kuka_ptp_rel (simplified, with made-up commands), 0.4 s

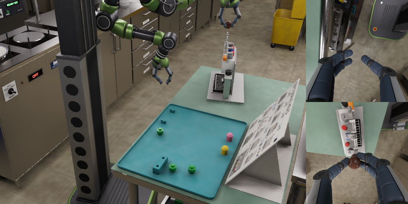R joints -53 52 55 -31 -82 -131, 549 306 1227, 0 -1 -100, -100 -2 0, 15, tips 0 -24 144, 12 7 145, -12 8 146. L joints 2 -27 109 0 -110 1, 250 228 910, 19 1 -98, -98 -4 -19, 20, tips 0 19 145, 12 -18 147, -12 -18 147. Torso joints 841. Base. Camera 594 -1400 1772, -21 83 -51, 97 24 0

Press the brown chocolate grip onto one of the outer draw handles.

R: PTP_REL {A1 -0.34, A2 1.24, A3 -3.92, A4 -0.17, A5 1.91, A6 1.35}
R: GRIP(0.0)
L: GRIP(20.8)
